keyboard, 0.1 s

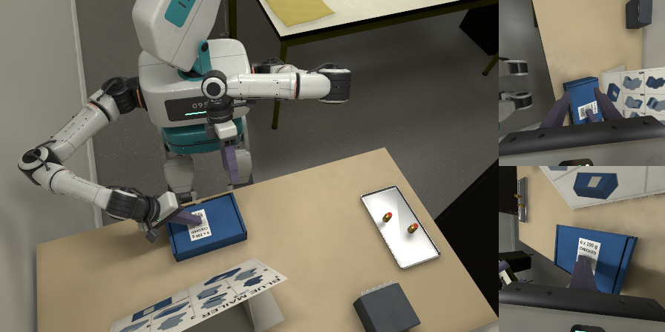R -138 976 449, 58 78 21, -74 62 -26, 0. L -37 873 553, 15 89 -43, 29 -45 -84, 60. Base. Camera 1057, 1 84 55, 100 -2 0

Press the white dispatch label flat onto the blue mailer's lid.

R> a2 f2 w7
